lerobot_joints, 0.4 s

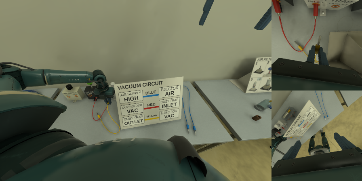R joints 147 8 -126 64 -31 100 -138, 451 -69 562, 0 0 -100, 0 -100 0, 110. L joints 71 75 -94 111 -99 70 56, 370 354 102, -3 -6 -100, 32 -94 4, 13. Torso joints 493. Base. Head 24 46. Camera 103 33 602, 64 28 -72, 40 -92 0
{"right_j1.pos": 147.3, "right_j2.pos": 8.2, "right_j3.pos": -125.7, "right_j4.pos": 63.9, "right_j5.pos": -31.2, "right_j6.pos": 99.8, "right_j7.pos": -138.0, "right_grip.pos": 100, "left_j1.pos": 70.8, "left_j2.pos": 75.1, "left_j3.pos": -94.3, "left_j4.pos": 110.6, "left_j5.pos": -99.4, "left_j6.pos": 70.0, "left_j7.pos": 55.6, "left_grip.pos": 11, "t1.pos": 493.1, "forward.pos": 0.0, "left.pos": 0.0, "turn_left.pos": 0.0, "pan.pos": 23.8, "tilt.pos": 45.8}

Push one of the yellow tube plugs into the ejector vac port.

{"right_j1.pos": 147.3, "right_j2.pos": 8.3, "right_j3.pos": -125.7, "right_j4.pos": 64.1, "right_j5.pos": -31.2, "right_j6.pos": 99.7, "right_j7.pos": -138.0, "right_grip.pos": 100, "left_j1.pos": 74.3, "left_j2.pos": 60.3, "left_j3.pos": -93.6, "left_j4.pos": 94.3, "left_j5.pos": -95.3, "left_j6.pos": 78.7, "left_j7.pos": 6.6, "left_grip.pos": 0, "t1.pos": 493.5, "forward.pos": 0.2, "left.pos": 0.1, "turn_left.pos": 0.0, "pan.pos": 23.7, "tilt.pos": 45.7}
